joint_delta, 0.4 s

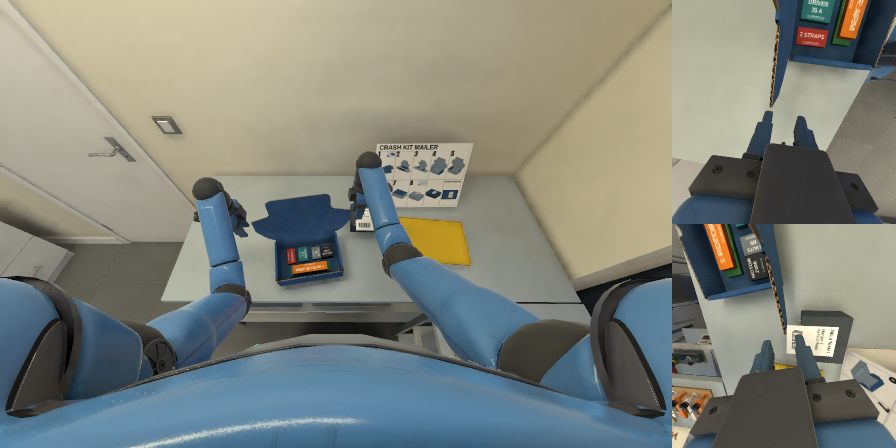R joints -12 35 68 7 -109 -85, 595 -83 195, -13 9 -99, 98 16 -12, 32. L joints 19 19 94 6 -114 -100, 519 339 194, 1 -10 -100, -100 -10 0, 32. Torso joints 843. Base. Head 0 58. Camera 100 -1 904, 53 0 -85, 0 -100 0

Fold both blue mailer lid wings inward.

R461522461504521538500 L445527459504498558500 B500500500
